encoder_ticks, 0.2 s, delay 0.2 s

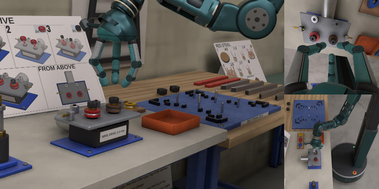R joints -40 16 97 23 -80 147, 390 319 151, 0 1 -100, -24 -97 -1, 35, tips 0 -26 153, 22 13 153, -22 13 153. Torso joints 842. Camera -408 1066 356, 67 -71 -21, -72 -70 6
1588,2236,3152,2305,1141,3721,35,0,-26,153,22,13,153,-22,13,153,842

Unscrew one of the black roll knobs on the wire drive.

1589,2235,3150,2291,1149,3739,36,0,-26,153,23,13,153,-23,13,153,842
